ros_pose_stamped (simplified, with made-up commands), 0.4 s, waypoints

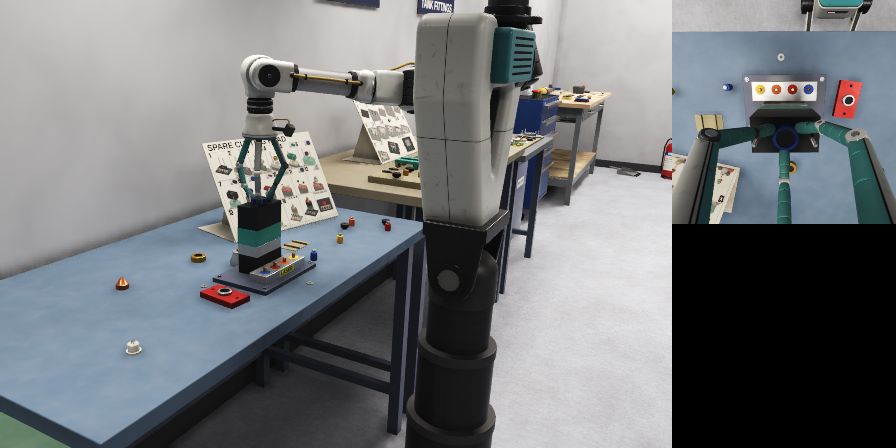R 591 -287 191, 0 0 -100, 50 87 0, 31, tips 0 -20 199, 20 12 199, -20 12 199. Base. Camera -237 823 548, 47 -84 -29, -87 -49 3
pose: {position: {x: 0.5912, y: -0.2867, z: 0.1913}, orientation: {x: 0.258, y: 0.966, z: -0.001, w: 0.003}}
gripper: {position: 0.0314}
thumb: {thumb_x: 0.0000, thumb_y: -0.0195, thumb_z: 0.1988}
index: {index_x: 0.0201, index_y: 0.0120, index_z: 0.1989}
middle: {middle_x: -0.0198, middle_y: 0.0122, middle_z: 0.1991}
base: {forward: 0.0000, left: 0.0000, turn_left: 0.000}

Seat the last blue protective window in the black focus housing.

pose: {position: {x: 0.5913, y: -0.2867, z: 0.1912}, orientation: {x: 0.258, y: 0.966, z: -0.001, w: 0.003}}
gripper: {position: 0.0427}
thumb: {thumb_x: 0.0000, thumb_y: -0.0280, thumb_z: 0.1990}
index: {index_x: 0.0263, index_y: 0.0157, index_z: 0.1989}
middle: {middle_x: -0.0263, middle_y: 0.0159, middle_z: 0.1991}
base: {forward: 0.0000, left: -0.0002, turn_left: 0.000}
